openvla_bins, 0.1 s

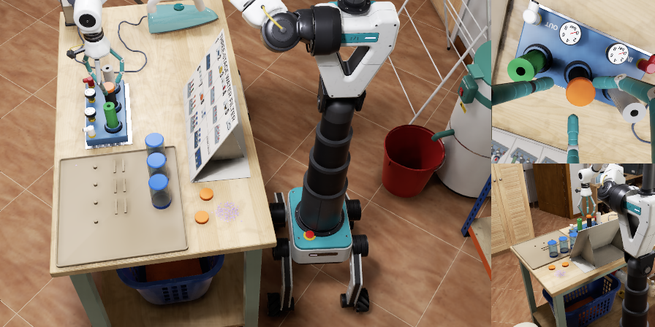R -451 -257 1981, 1 61 80, -2 -79 61, 57, tips 0 -35 199, 30 18 199, -30 17 199. Base. Camera 2414, 1 -62 -78

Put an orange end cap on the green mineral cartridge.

134 140 114 127 120 118 83 128 128 128 128 128 128 128 128 128 128 128 128
